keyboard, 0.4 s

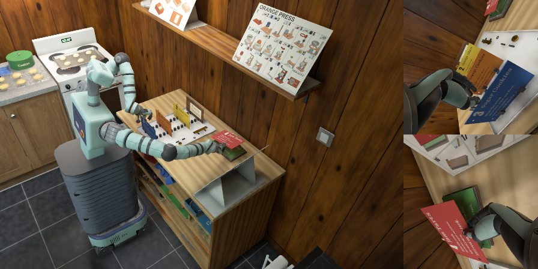R 186 1297 1413, 49 4 87, 14 98 -12, 0, tips 13 34 104, 16 43 105, 4 44 105. L -321 1230 1568, -11 95 28, -81 8 -58, 10, tips 12 -28 104, 18 -51 105, 3 -51 105. Base. Camera 1391, 2 65 76, 100 -3 0

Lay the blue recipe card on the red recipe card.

R> d1 f4 s1 i1 j1 L> f7 w1 x1
